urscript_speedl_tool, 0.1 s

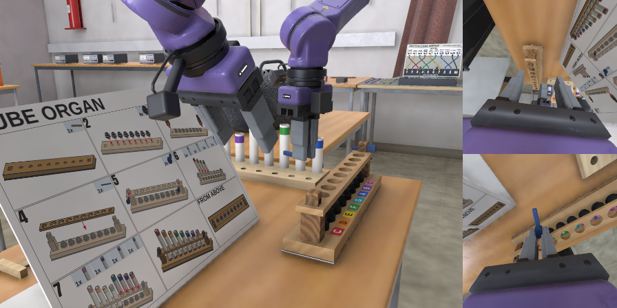R 130 195 705, -1 100 0, 78 1 62, 13. L 15 114 498, 37 82 44, -77 0 64, 62. Base. Camera 330, -1 27 96, 100 2 0

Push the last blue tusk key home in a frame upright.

speedl(in_tool([-0.156, -0.046, 0.007, 0.01, -0.01, -0.48]), a=5) # right
rq_move(255) # right
speedl(in_tool([0.000, 0.000, 0.000, 0.00, 0.00, 0.00]), a=5) # left
rq_move(88) # left
set_base([0.000, 0.000, 0.00])
